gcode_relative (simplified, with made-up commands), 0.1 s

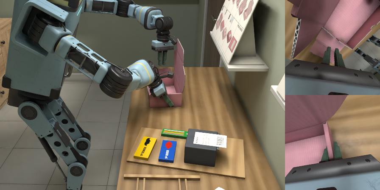R 538 -111 21, 55 0 -84, 0 -100 0, 10. L 523 150 123, -5 -8 -100, -91 -40 8, 13. Base. Camera 344 -1471 770, 4 89 -46, 100 -5 -1

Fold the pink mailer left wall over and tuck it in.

T1 G91 G1 X0.0 Y0.0 Z0.0 A0.0 B0.0 C0.0 S8.8
T2 G91 G1 X0.8 Y8.4 Z0.1 A-0.6 B-0.6 C4.1 S10.4
